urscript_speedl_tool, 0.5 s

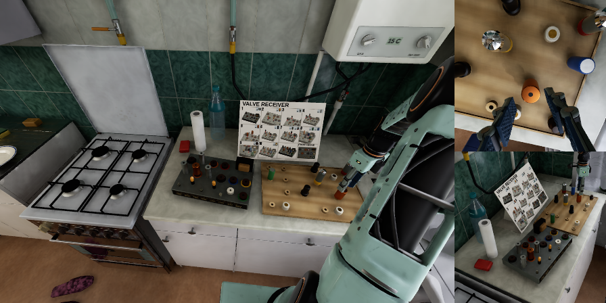R 483 603 437, -1 100 0, 92 1 40, 49. Base. Camera 713, 0 69 72, 100 0 0

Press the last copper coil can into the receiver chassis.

speedl(in_tool([0.002, 0.002, 0.029, 0.00, 0.00, 0.00]), a=5)
rq_move(165)
set_base([0.000, 0.000, 0.000])
